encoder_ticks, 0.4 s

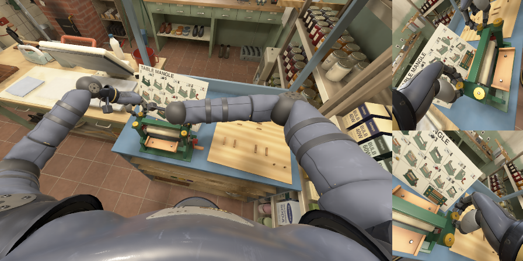R joints 72 5 -96 98 36 -97 108, 483 67 220, 0 0 -100, 97 -24 0, 16, tips 13 31 123, 24 62 125, 6 62 125, -10 41 58, -21 41 52. L joints 26 53 -25 98 78 -69 -34, 518 295 221, -1 0 -100, -60 80 0, 15, tips 16 -31 124, 26 -61 125, 6 -62 125, -10 -41 57, -21 -41 51. Torso joints 910. Base. Camera 118 5 747, 52 3 -85, 6 -100 0
2868,2102,957,3158,2461,944,3276,16,13,31,123,24,62,125,6,62,125,-10,41,58,-21,41,52,2347,2650,1763,3160,2936,1265,1661,15,16,-31,124,26,-61,125,6,-62,125,-10,-41,57,-21,-41,51,910,0,0,2048

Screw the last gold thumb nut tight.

2836,2033,996,3069,2483,808,3421,1,19,63,109,21,46,118,5,45,117,-11,42,57,-21,41,52,2446,2605,1716,3026,3063,1113,1335,0,17,-56,114,22,-46,120,5,-50,119,-10,-43,55,-21,-42,50,911,0,0,2048
